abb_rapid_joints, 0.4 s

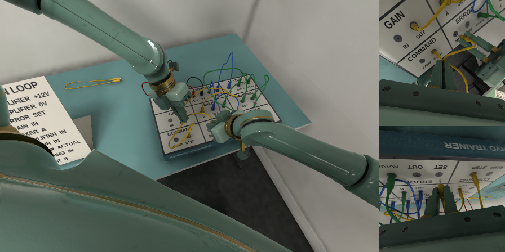R joints 63 19 -89 104 55 -61 44, 429 84 106, 29 56 -78, -89 45 0, 11. L joints -61 133 37 121 117 -35 -124, 385 171 157, -5 -44 -90, -3 -90 44, 3. Torso joints 318. Base. Head 26 60. Camera 134 29 606, 45 21 -87, 43 -90 0
T_ROB_R: MoveAbsJ [63.2,19.2,-88.7,103.9,55.0,-61.4,44.4], vmax, fine, tool0;
T_ROB_R: g_MoveTo 10.6;
T_ROB_L: MoveAbsJ [-60.9,132.7,37.1,120.7,116.7,-34.5,-123.6], vmax, fine, tool0;
T_ROB_L: g_MoveTo 2.9;
Set_torso [317.7];
Set_base [0.0,0.0,0.0];
Set_head [25.7,60.3];

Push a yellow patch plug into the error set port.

T_ROB_R: MoveAbsJ [62.5,18.9,-88.9,103.0,54.1,-60.5,43.9], vmax, fine, tool0;
T_ROB_R: g_MoveTo 0.0;
T_ROB_L: MoveAbsJ [-60.9,132.7,37.1,120.7,116.6,-34.5,-123.6], vmax, fine, tool0;
T_ROB_L: g_MoveTo 0.0;
Set_base [0.1,0.0,0.0];
Set_head [25.6,60.3];
